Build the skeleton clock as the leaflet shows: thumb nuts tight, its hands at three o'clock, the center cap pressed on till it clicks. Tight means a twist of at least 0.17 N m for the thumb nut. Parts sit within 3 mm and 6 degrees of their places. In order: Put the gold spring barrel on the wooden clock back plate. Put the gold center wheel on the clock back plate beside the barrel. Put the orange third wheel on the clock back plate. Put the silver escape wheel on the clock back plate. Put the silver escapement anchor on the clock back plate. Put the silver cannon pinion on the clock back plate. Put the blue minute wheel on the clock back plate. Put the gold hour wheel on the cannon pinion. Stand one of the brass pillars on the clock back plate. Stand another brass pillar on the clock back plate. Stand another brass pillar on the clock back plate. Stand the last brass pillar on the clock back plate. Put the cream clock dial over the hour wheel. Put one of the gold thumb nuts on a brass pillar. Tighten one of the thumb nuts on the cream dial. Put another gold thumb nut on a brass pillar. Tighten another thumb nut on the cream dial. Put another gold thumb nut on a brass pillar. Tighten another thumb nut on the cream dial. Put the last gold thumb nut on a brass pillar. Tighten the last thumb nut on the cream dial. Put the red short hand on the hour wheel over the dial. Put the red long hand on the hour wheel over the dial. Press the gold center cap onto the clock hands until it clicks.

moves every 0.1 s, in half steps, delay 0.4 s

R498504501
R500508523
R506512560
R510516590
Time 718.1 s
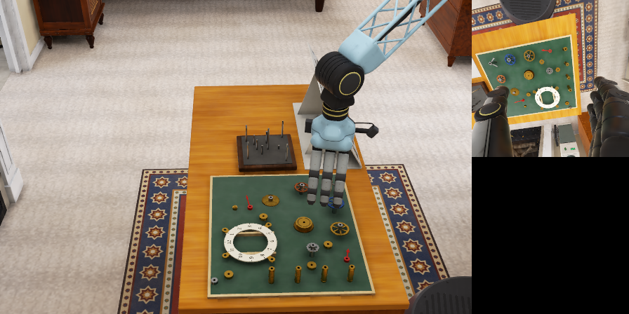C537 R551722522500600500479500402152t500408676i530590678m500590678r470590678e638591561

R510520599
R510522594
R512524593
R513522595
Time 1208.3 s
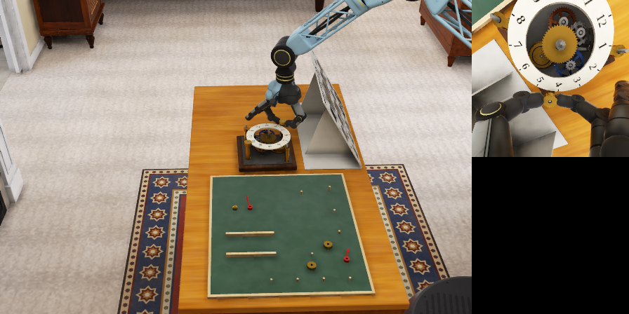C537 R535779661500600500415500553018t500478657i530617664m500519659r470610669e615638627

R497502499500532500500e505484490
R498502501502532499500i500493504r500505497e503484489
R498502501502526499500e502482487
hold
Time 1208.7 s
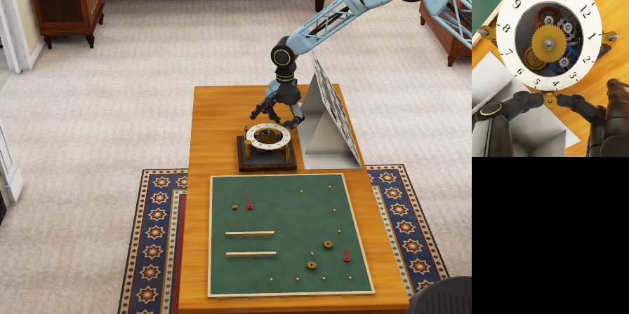C537 R535779661500600499428500569018t500478657i530607671m500519659r470603673e614638625

hold
Ri500498501
hold
hold
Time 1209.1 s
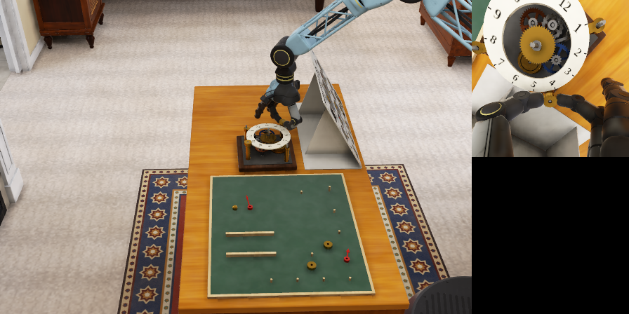C537 R535779661500600500440500580018t500478657i530600674m500519659r470608670e613638623

hold
R497502499
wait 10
Ri500499500m500481490
Rt500505498m500490496
Rt500499500i500501500m500499500
Ri500501500m500500499
Rm500500499
Rt500499499m500500499
Rt500498500m500501500
Rt500495500m500503500
Rm500503500
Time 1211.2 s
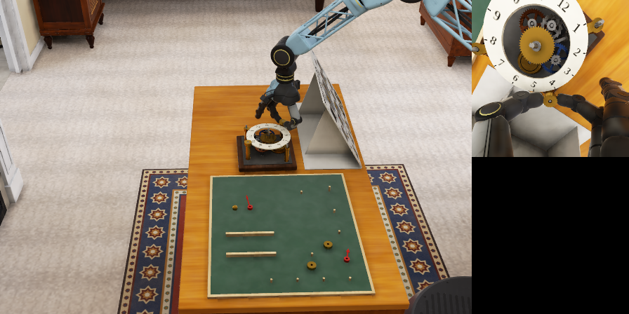C537 R535779661500600500440500580022t500476657i530599675m500521660r470608670e613637623

Rt500498500
Ri500512492m500502500r500508494
R498504501500486500500t500500501i500519488r500511492
R498504501499466498500i500520487r500508494
R498504501499450498500i500514490
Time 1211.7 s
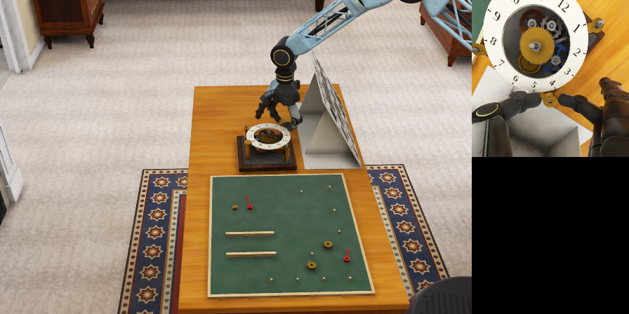C537 R535779661500600500441500580029t500472657i530599675m500525660r470608670e613638623

R496504500500444500500r500505496
R497504499500456500500i500504496
R498502501500478500500i500503497r500505496
Rr500505495
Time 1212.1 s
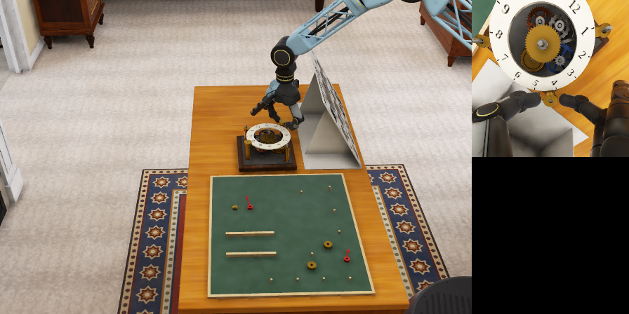C537 R535779661500600500426500567030t500472658i530620661m500526660r470615665e614638625

R497504499r500505495
Rt500504500m500496500
Rt500505500m500495500
Rt500505500m500495500
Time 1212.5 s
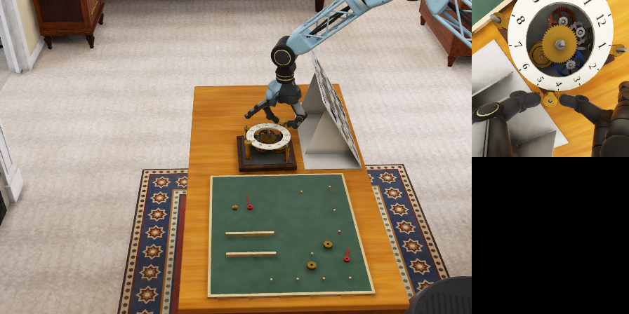C537 R535779662500600500414500551030t500472658i530624658m500526660r470620661e615638627

Rm500495500
Rt500499499m500499499
Rt500503497i500496503m500491495r500503498
Rt500508495i500493506m500484491r500499501
